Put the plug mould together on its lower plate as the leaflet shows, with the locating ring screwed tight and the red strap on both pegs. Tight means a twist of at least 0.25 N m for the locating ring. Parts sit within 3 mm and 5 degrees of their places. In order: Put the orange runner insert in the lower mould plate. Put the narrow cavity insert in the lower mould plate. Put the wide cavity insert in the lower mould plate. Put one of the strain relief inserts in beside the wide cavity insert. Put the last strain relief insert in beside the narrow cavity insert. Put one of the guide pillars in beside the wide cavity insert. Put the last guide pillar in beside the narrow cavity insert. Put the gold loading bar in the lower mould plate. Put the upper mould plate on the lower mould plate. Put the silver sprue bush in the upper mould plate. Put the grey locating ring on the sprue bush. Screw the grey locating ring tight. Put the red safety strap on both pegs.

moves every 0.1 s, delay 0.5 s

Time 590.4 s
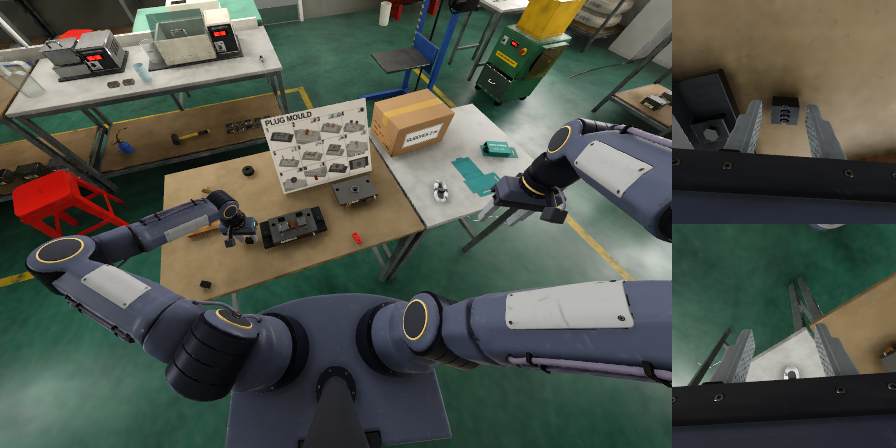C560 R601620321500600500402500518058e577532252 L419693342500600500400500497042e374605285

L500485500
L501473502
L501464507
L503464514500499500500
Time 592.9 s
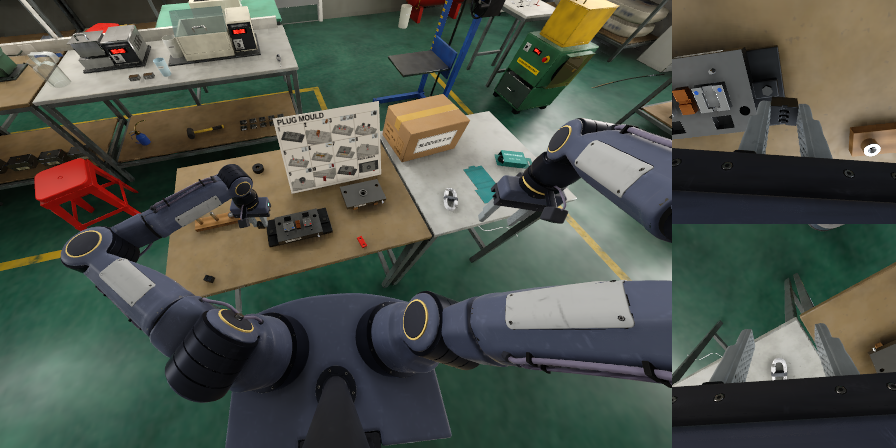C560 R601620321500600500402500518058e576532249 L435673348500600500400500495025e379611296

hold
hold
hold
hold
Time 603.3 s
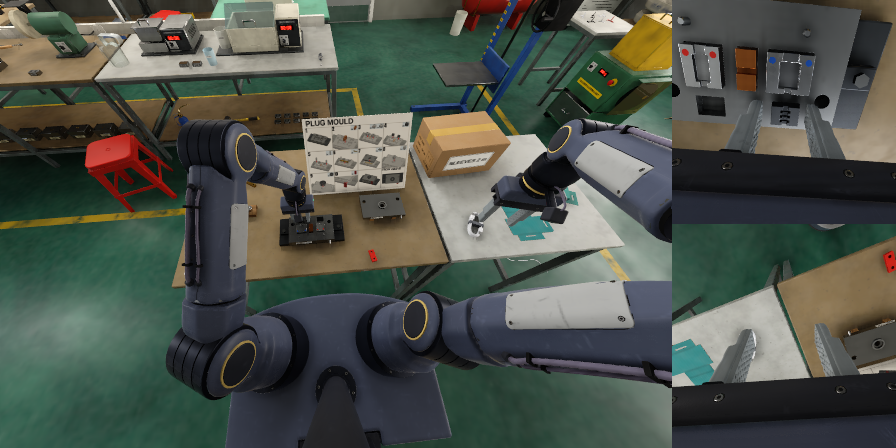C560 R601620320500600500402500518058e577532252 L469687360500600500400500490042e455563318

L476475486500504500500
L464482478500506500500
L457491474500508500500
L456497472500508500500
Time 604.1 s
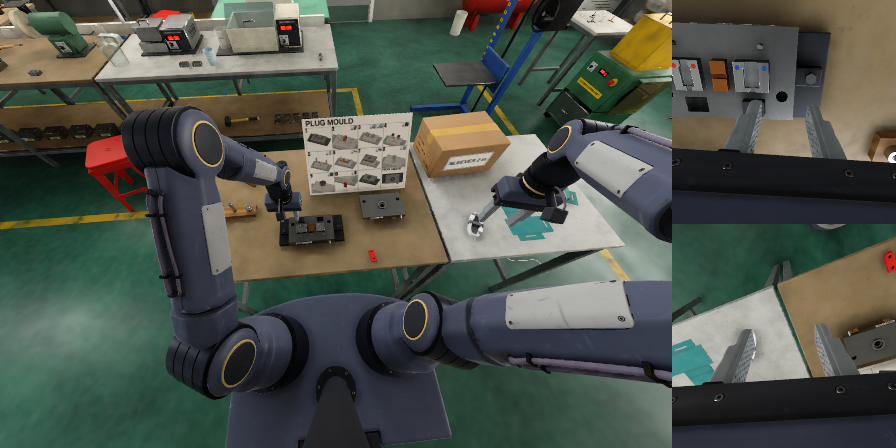C560 R601620320500600500402500518058e577532252 L455675352500600500400500499042e444552308

L457499471500508500500
L456499471500508501500
L456501472500508501500
L456501473500508500500
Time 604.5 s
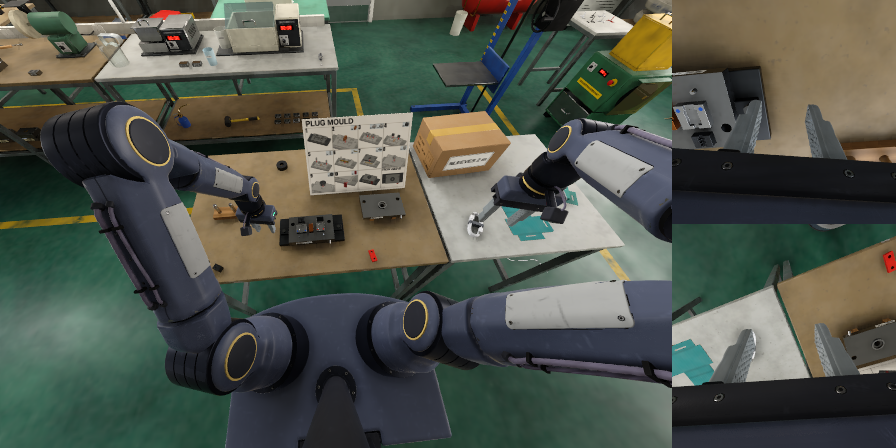C560 R601620321500600500402500518058e577532252 L433675338501600500401501513042e430548301

L457500472500507500500
L461504473500507500500
L465512477500507500500
L474520484500505501500
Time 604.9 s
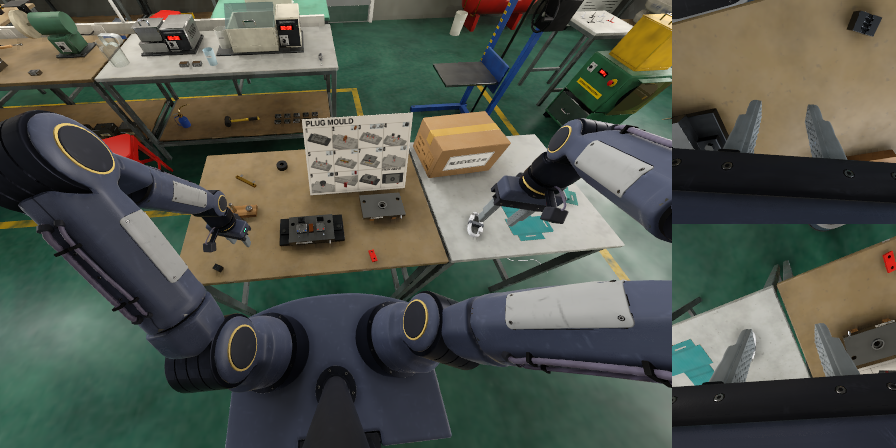C560 R601620321500600500402500518058e577532252 L414675326500600500403500526042e418547292

L488524492
L497519498
L500509499
L500501499500500500500
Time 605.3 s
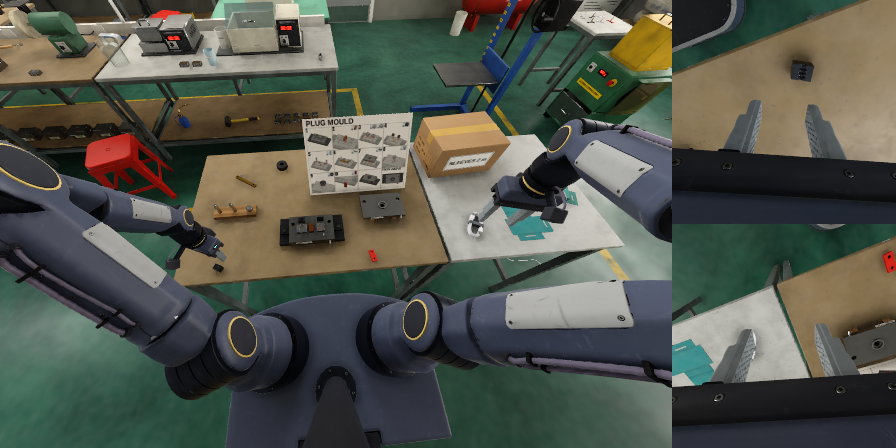C560 R601620321500600500402500518058e577532252 L397679316501600500407501536042e407548284

hold
hold
hold
hold
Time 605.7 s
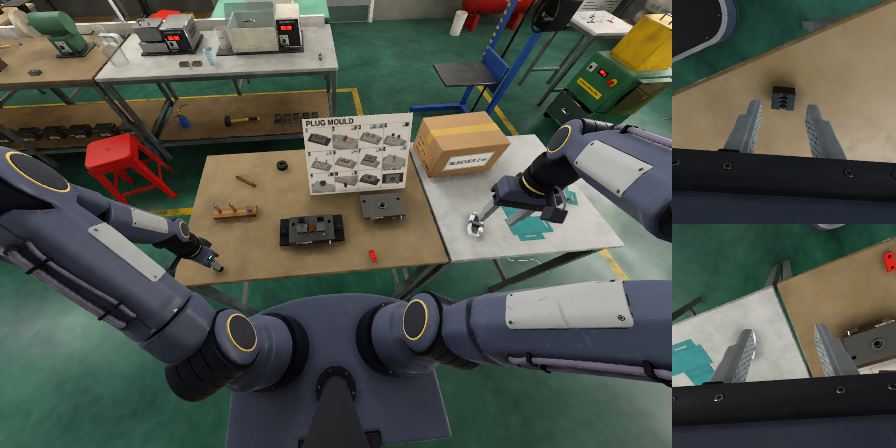C560 R601620321500600500402500518058e577532252 L396686314500600500407500536042e403553288

L501500500
hold
L501499499
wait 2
L500508499
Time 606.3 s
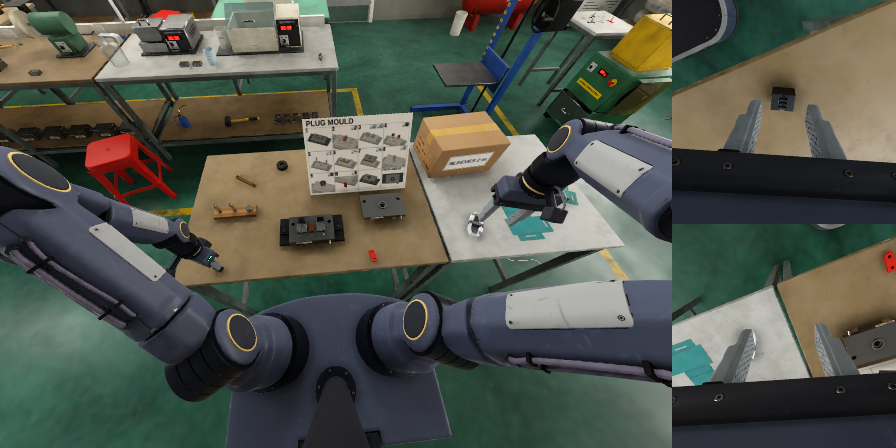C560 R601620321500600500402500518058e577532252 L396686315500600500407500537042e403554289

L500516500500501500500
L500518500
L500514500
L500507499
hold
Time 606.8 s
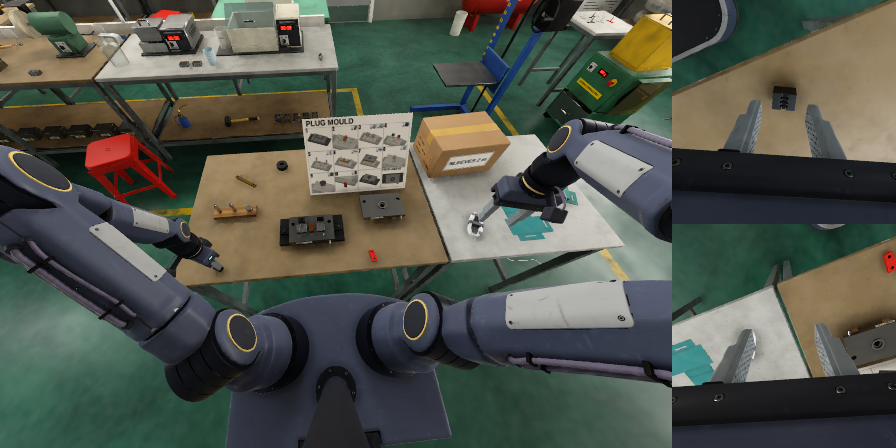C560 R601620321500600500402500518058e577532252 L396688315500600500407500537042e403554290

hold
hold
L500500500500500500475
hold
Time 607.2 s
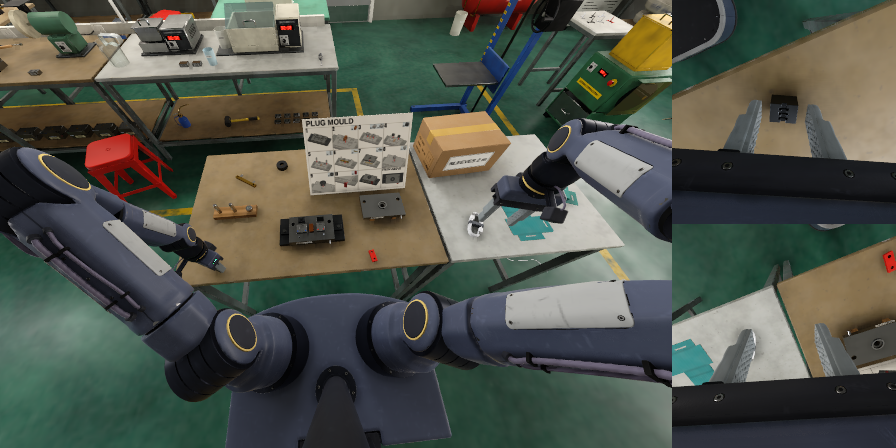C560 R601620321500600500402500518058e577532252 L396693315500600500407500537042e401559294

hold
hold
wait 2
L500497499
L500484498
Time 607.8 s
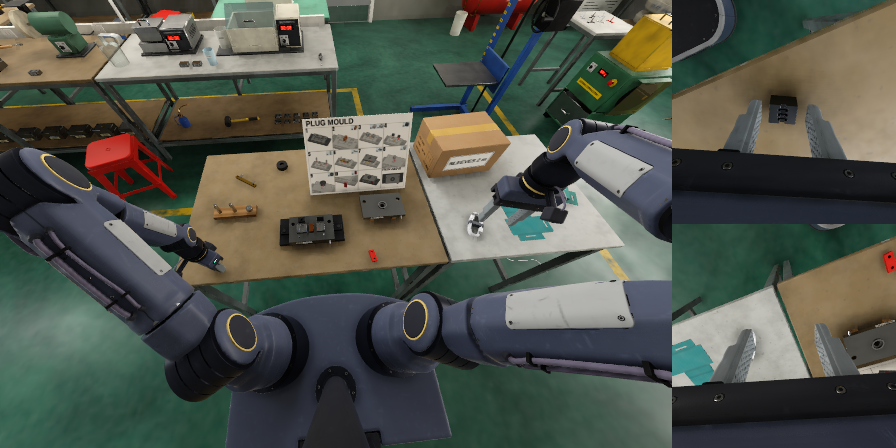C560 R601620321500600500402500518058e577532252 L396693315500600500407500537035e401559294

L502469499
L506457502
L513455506500498500500
L526464515500496500500
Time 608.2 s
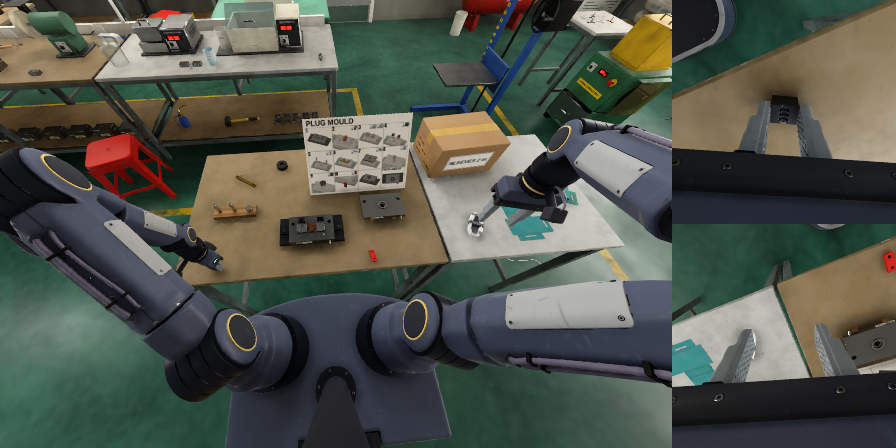C560 R601620321500600500402500518058e577532252 L396693315500600499407500537025e402559294

L539479522500494500500
L547490526500493500500
L549497526500493500500
L549499525500493500500
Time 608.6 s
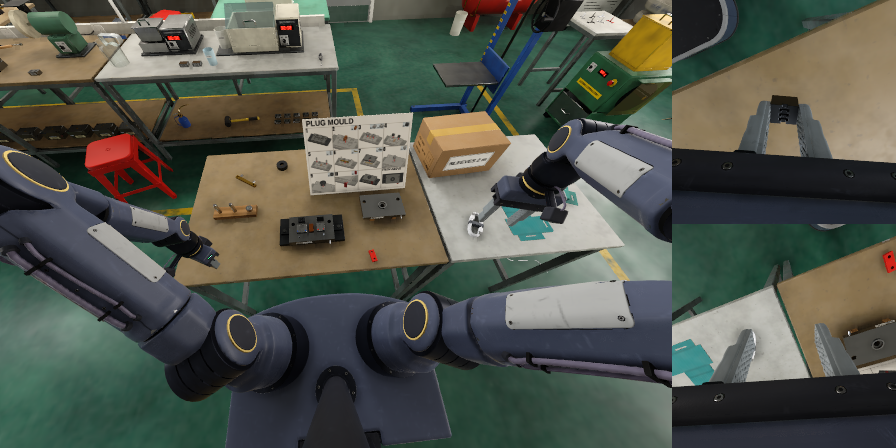C560 R601620321500600500402500518058e577532252 L398679316500600500407500537025e408547283

L548499523500493499500
L548499523501492499500
L548500523501492500500
L547500524500493500500
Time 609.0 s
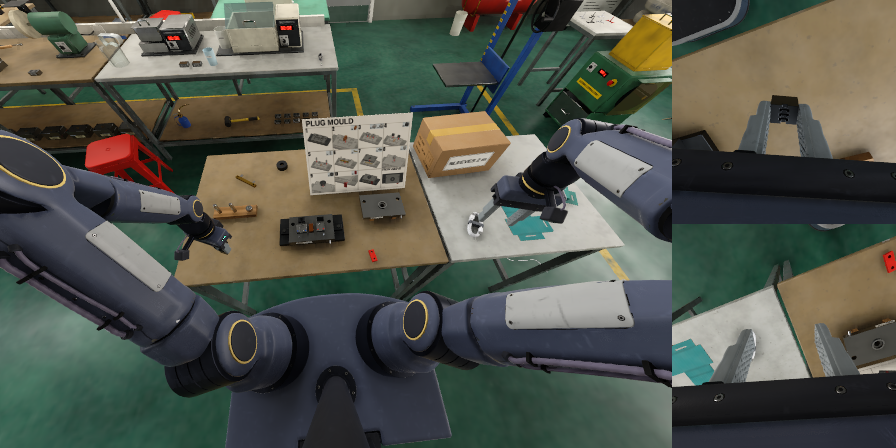C560 R601620321500600500402500518058e577532252 L415671326500600500404500528025e419544288

L547499524500493499500
L548499523500493499500
L549500524501493500500
L549500525501493500500
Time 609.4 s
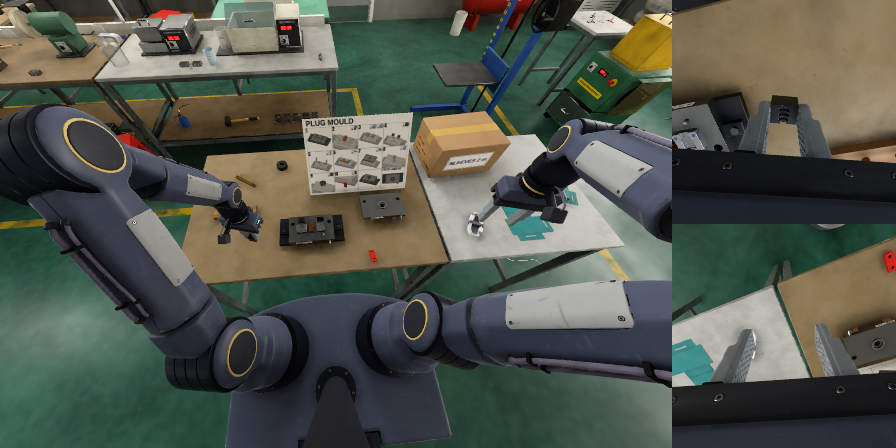C560 R601620321500600500402500518058e577532252 L439671338500600500401500515025e431545298

L548500525500493500500
L545501523500493500500
L541504521501493499500
L532515516501495499500
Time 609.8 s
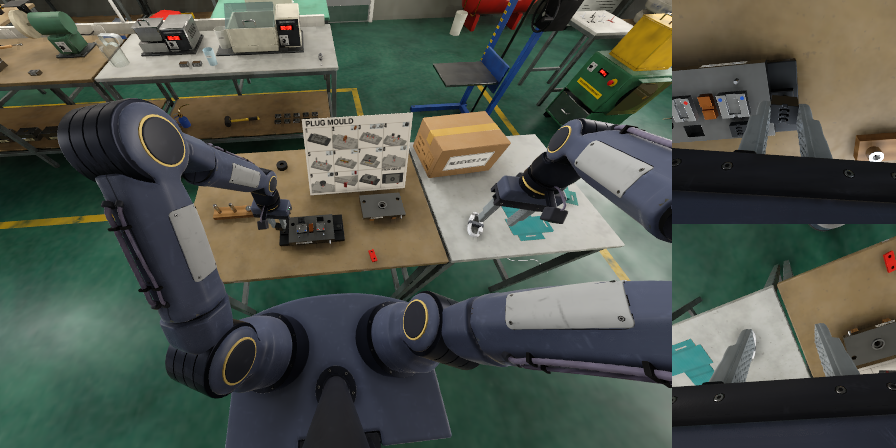C560 R601620321500600500402500518058e577532252 L458671348500600499400500506025e445549305

L520525510500497500500
L509524504
L501518500
L498509499501500499500
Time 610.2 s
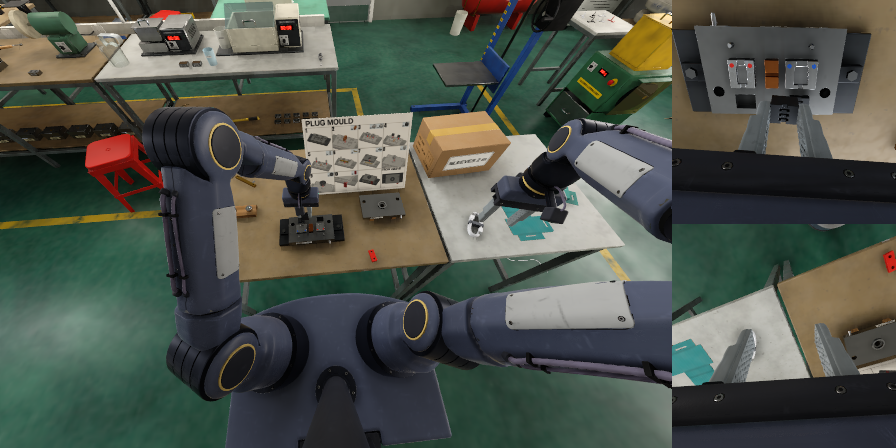C560 R601620320500600500402500518058e577532252 L481672360500600500400500493025e459556311

hold
hold
hold
hold
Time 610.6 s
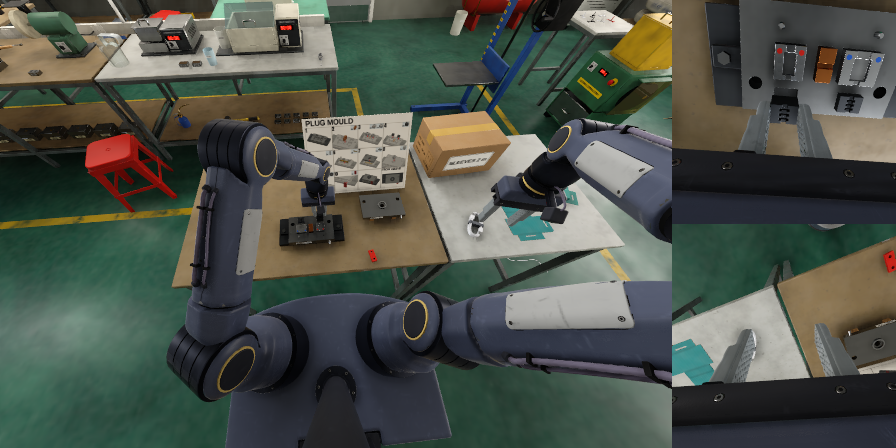C560 R601620320500600500402500518058e577532252 L486682363500600499400500490025e465564316

hold
hold
L498499498
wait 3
L500500499
L500501499
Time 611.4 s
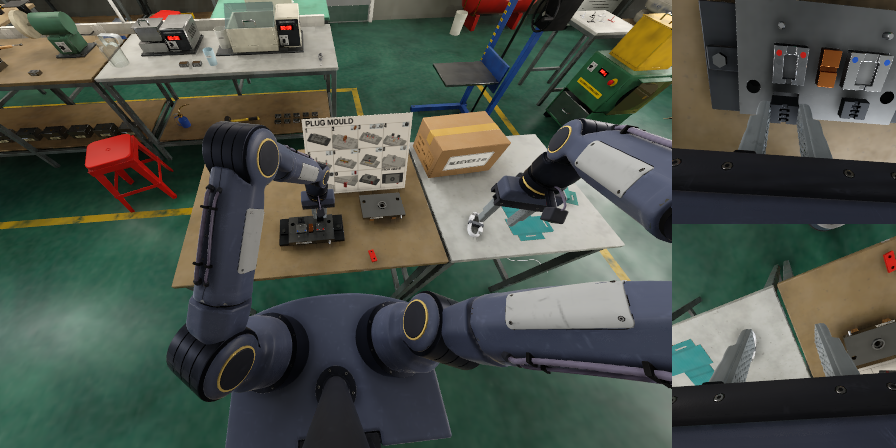C560 R601620320500600500402500518058e577532252 L486683363500600500400500490025e464564317

L499501499
L499502499
L499504498
L500505498
L500506498
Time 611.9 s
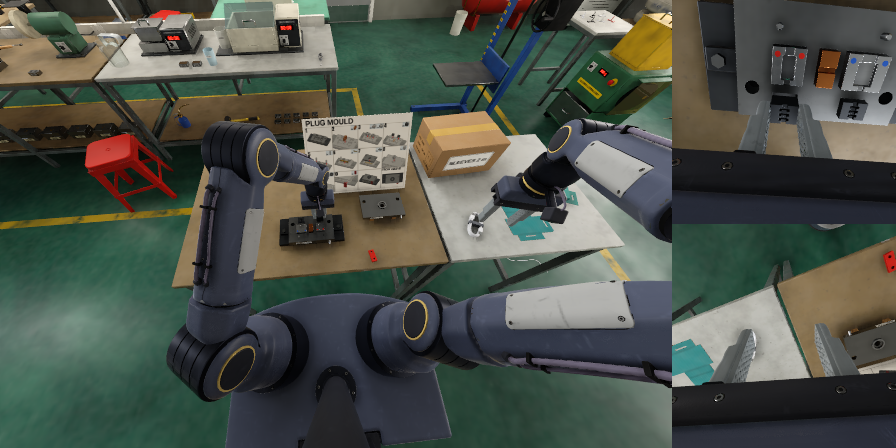C560 R601620320500600500402500518058e577532252 L486683363500600500400500490025e465564317

L500506499
L500504499
hold
hold
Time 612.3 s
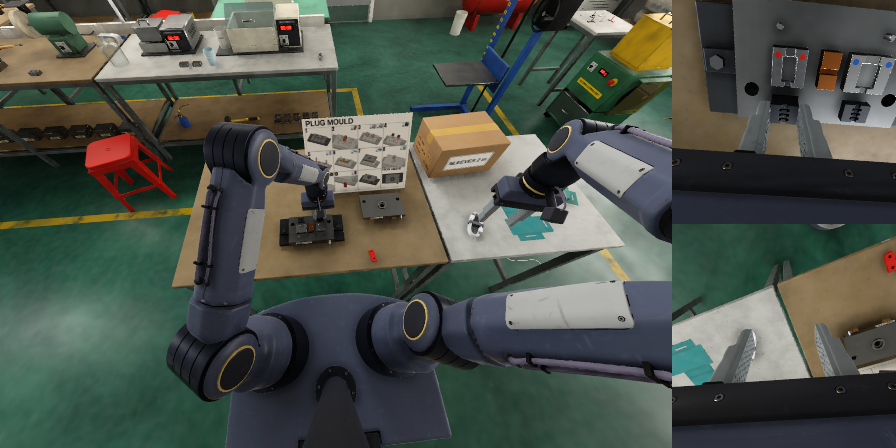C560 R601620320500600500402500518058e577532252 L486684362500600500400500490025e465565317

L500500499500500500514
L500500499500500500513
hold
hold
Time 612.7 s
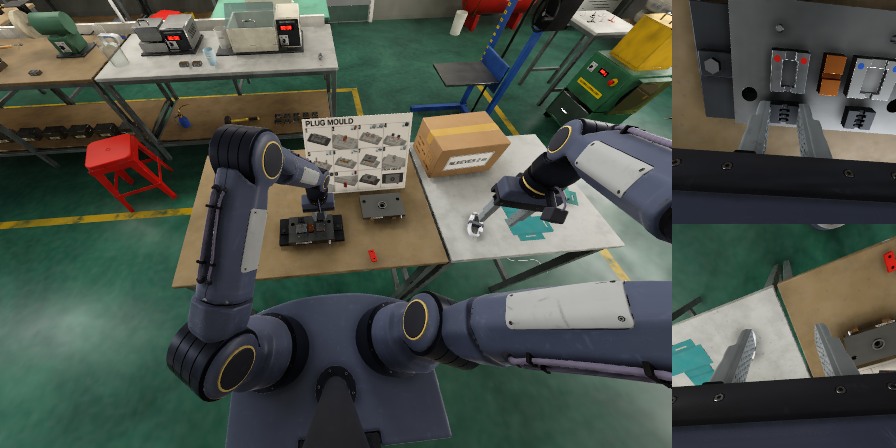C560 R601620320500600500402500518058e577532252 L486687362500600500400500490025e465566318

hold
hold
L499492499
L499479499
L497466499
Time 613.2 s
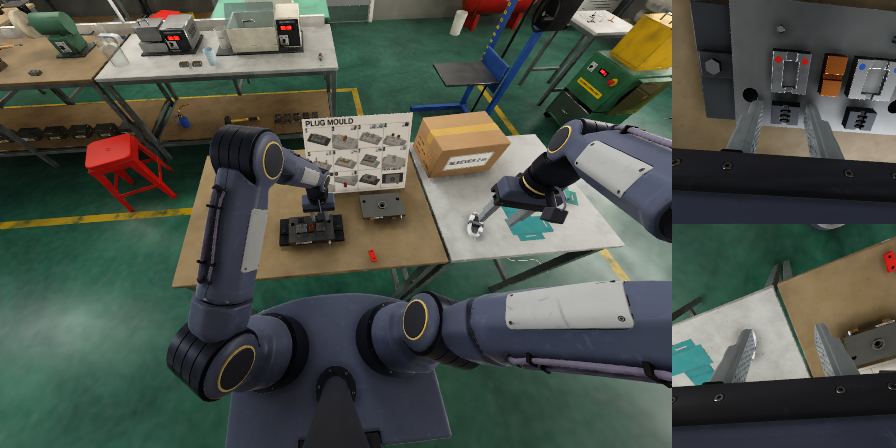C560 R601620320500600500402500518058e577532252 L486687362500600500400500490038e466567318

L493456498
L482459500500498500500
L468468504500495500500
L456481506500494500500
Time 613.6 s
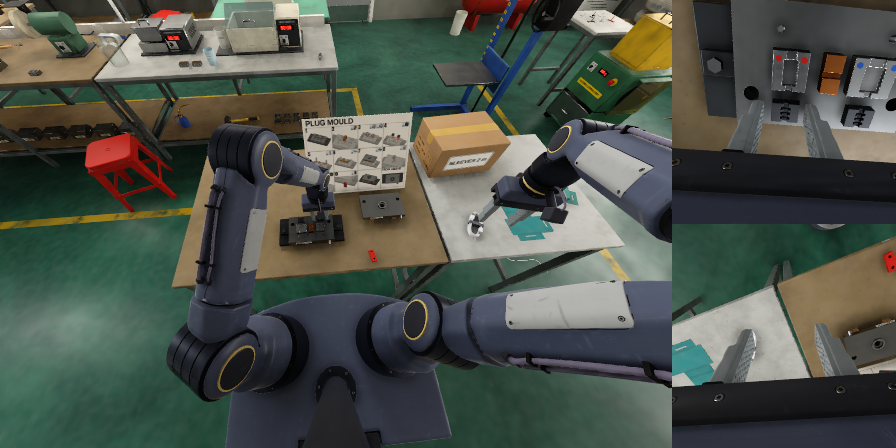C560 R601620320500600500402500518058e577532252 L486683362500600500400500490038e465564317

L452492507500494500500
L449497507500494500500
L451500506500494500500
L450500506500493500500
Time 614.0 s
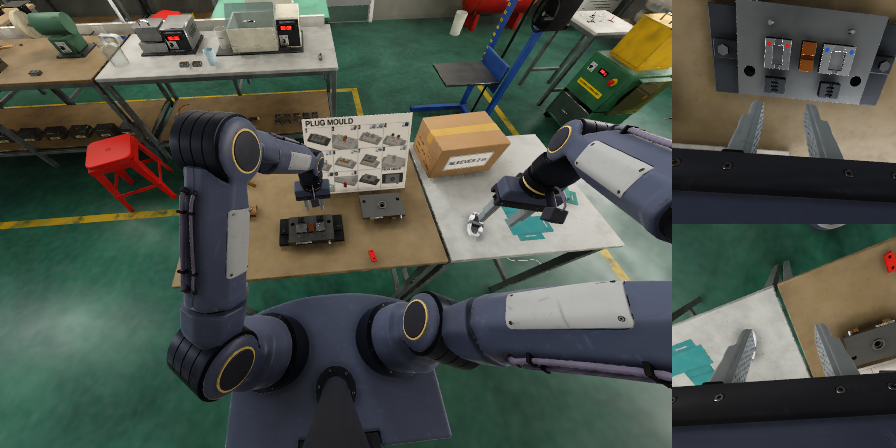C560 R601620320500600500402500518058e577532252 L476665364500600500401500486038e457554310

L450499505500493500500
L449499505500494500500
L449500505500494500500
L448501505500494501500
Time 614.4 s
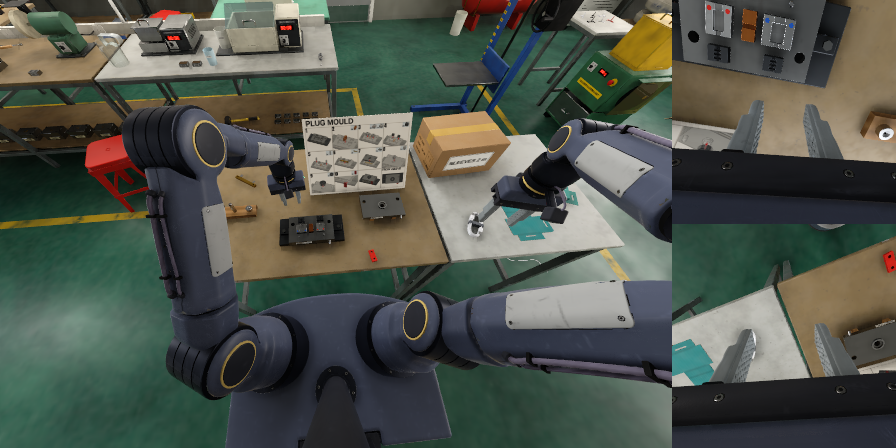C560 R601620320500600500402500518058e577532252 L455664367500600500403500476038e446553309

L449501506500494501500
L450500506500493500500
L450501507500493500500
L451503506500494500500
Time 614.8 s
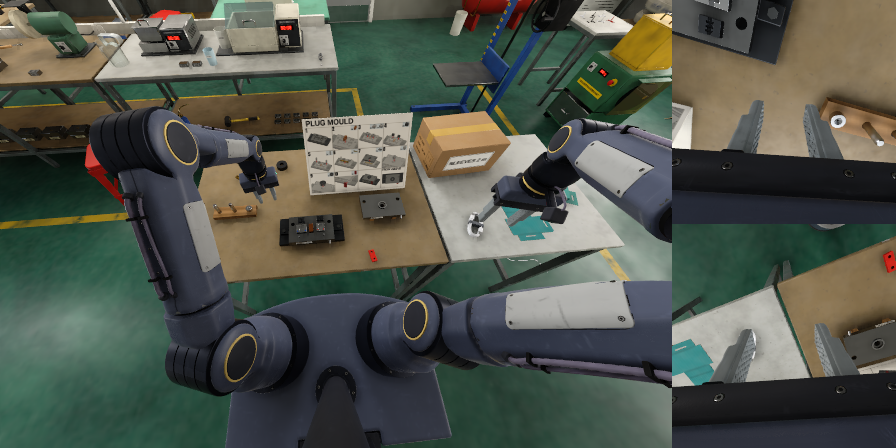C560 R601620320500600500402500518058e577532252 L432664369500600500406500467038e435555309

L456507505501495500500
L466514504501496500500
L483521503
L497519501500499501500
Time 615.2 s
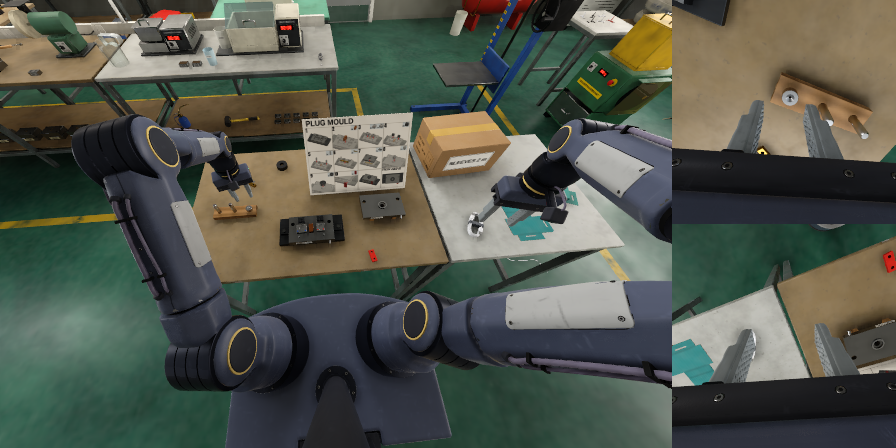C560 R601620320500600500402500518058e577532252 L412665372500600500409500458038e425560311

L501510500
hold
L500499499
hold
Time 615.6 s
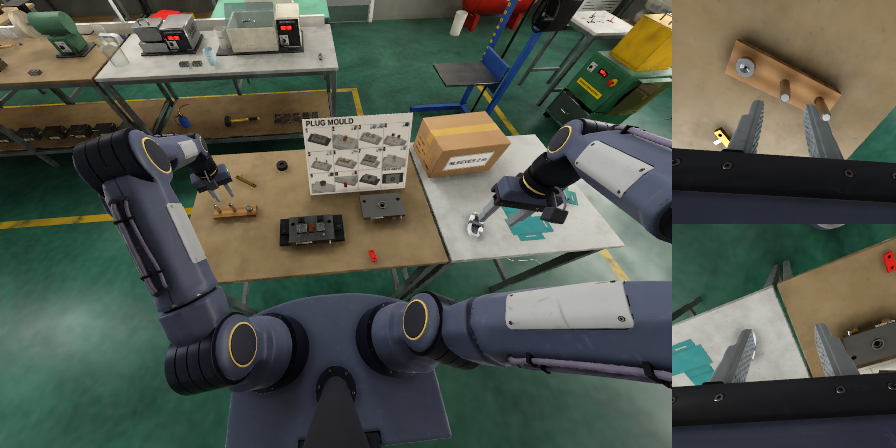C560 R601620320500600500402500518058e577532252 L398671374501600500411501454038e419567313

L500504499500500500492
L499512499
L499517500
L500517500
L500515500
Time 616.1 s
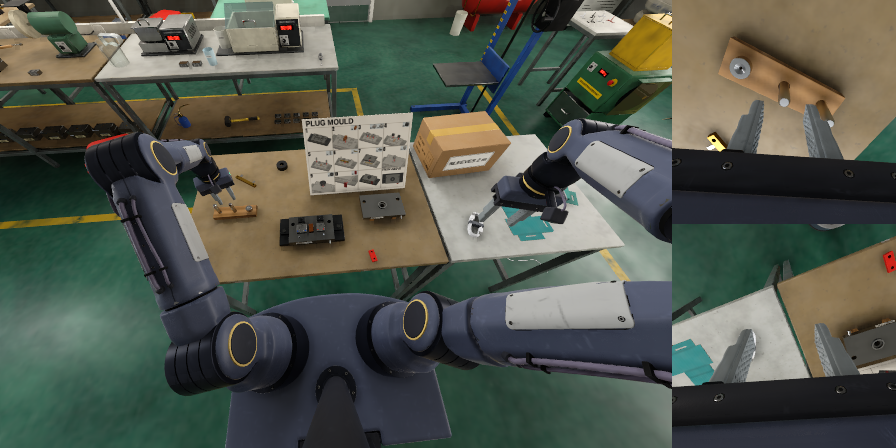C560 R601620320500600500402500518058e577532252 L398674375500600500412500453038e419569315

L500515500
L500511500
hold
hold
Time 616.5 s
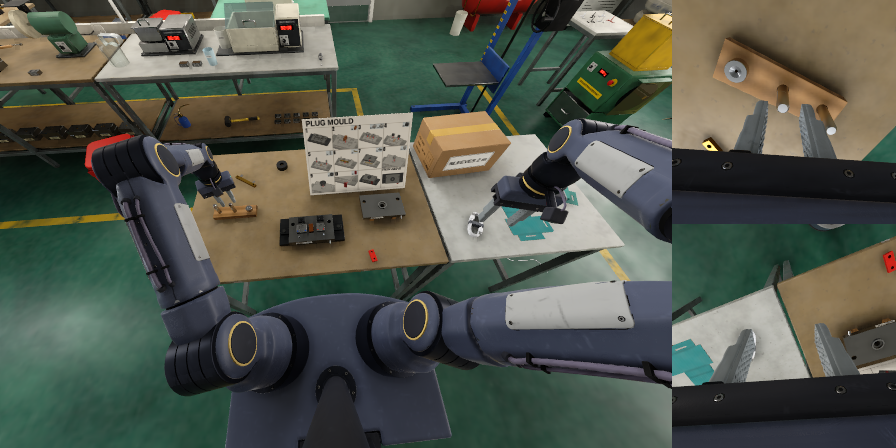C560 R601620320500600500402500518058e577532252 L398679375500600500412500453030e418573317

hold
hold
hold
hold
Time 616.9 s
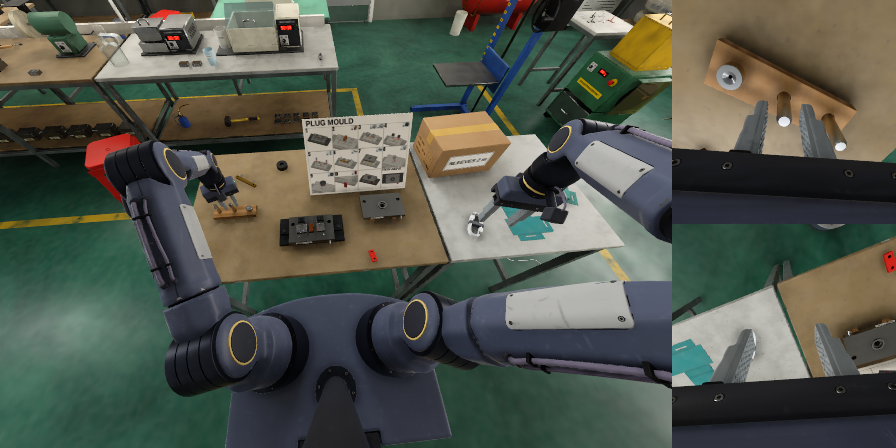C560 R601620320500600500402500518058e577532252 L398685375500600500412500453030e418576318

hold
L501499499500500500477
hold
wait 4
L500492499
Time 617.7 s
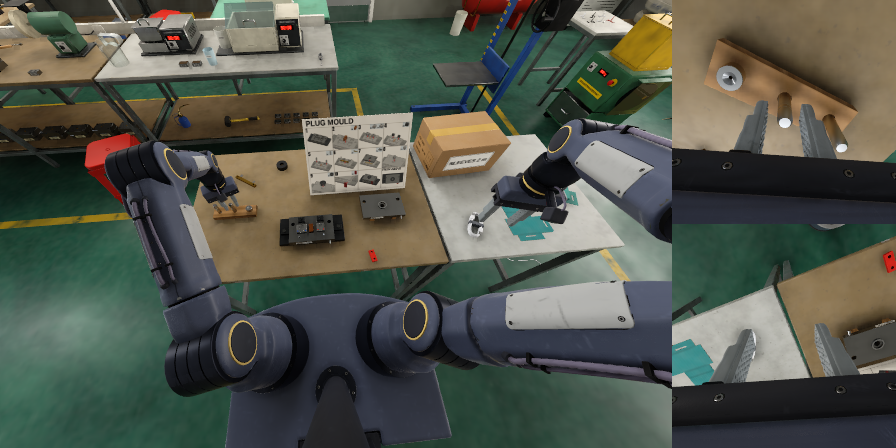C560 R601620320500600500402500518058e577532252 L398685375500600500412500453026e418576318

L500479499
L503466497501502500500
L510458495500504500500
L522461492500508500500
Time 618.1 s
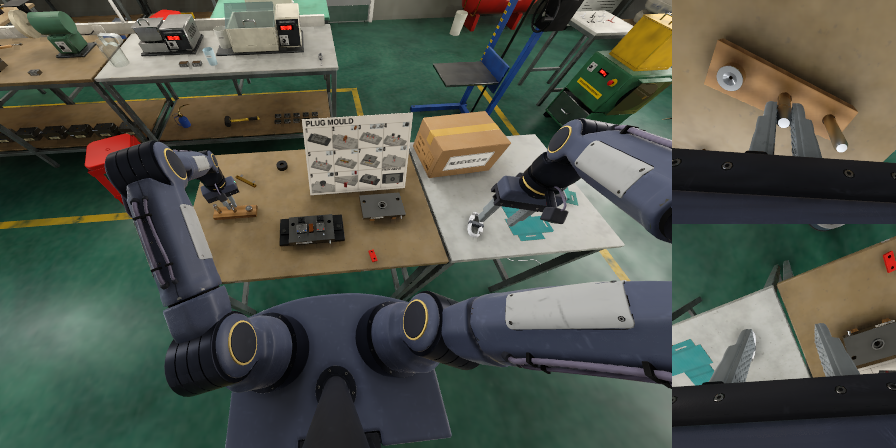C560 R601620320500600500402500518058e577532252 L398685375500600500412500453013e418576318

L536474488500513500500
L545487485499516500500
L549496485499517500500
L551499484500518500500
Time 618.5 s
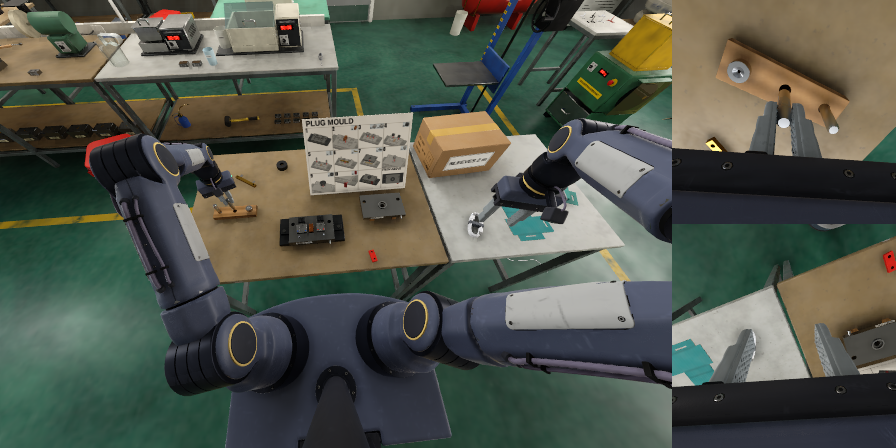C560 R601620320500600500402500518058e577532252 L400672374500600500410500456013e420567314

L550499485500518500500
L549499485500518499500
L548499485500518499500
L548500484500518500500
